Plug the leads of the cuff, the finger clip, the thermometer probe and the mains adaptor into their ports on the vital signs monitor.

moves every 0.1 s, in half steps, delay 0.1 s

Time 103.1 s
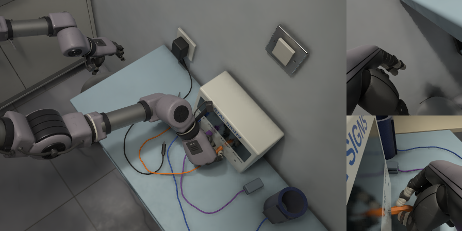C565 R555745333553581525526512404000t510538622i521556624m505545563r488543556l472541551e447689322 L467780425500600500421500439096t515512623i526395624m505394625r484394622l460398603e374696399

hold
R508500514502500499500
R507500512502502499500
R508498514502502499500
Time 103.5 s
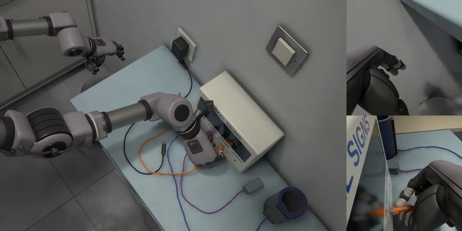C565 R556745334553581525525513404000t507540621i521556624m505545563r488543556l472541551e448688322 L467780426500600500421500439096t515512623i526395624m505394625r484394622l460398603e374696399

R508498514502502499500
R508498514502502499500
Rt513528486i497468480
R509498515
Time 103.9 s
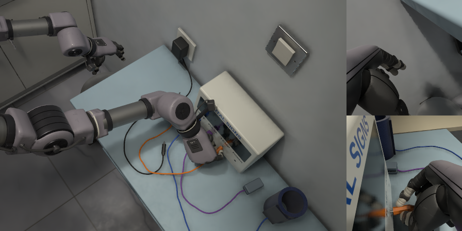C565 R556744334554581523522513403000t507540621i521556624m505545563r488543556l472541551e448687324 L467780426500600500421500439096t515512623i526395624m505394625r484394622l460398603e374696399

hold
hold
R509498515
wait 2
R508500509502492499500t508515495i499482492
R507500503502488499500t500499500i500499500
